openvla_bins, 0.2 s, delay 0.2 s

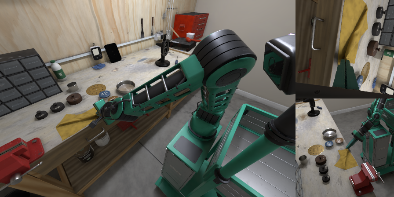R -303 92 690, -58 15 80, -48 -86 -19, 2. Camera 556, 0 -75 -67

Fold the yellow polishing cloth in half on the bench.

128 128 128 128 128 128 0
